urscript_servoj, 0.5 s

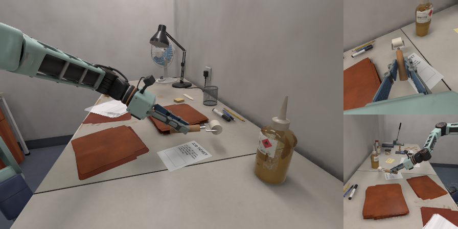R joints -8 95 65 98 -159 66 -77, 499 516 78, 68 45 -58, 54 -84 0, 23. Torso joints 404. Camera 751 92 330, -52 76 -39, 83 55 -5
servoj([-0.1343, 1.6544, 1.1407, 1.7191, -2.7812, 1.1464, -1.3486])
rq_move(213)
set_torso([0.404])

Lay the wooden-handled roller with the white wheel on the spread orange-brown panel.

servoj([-0.2255, 1.5257, 0.9839, 2.0634, -2.7541, 1.4477, -1.0024])
rq_move(255)
set_torso([0.403])
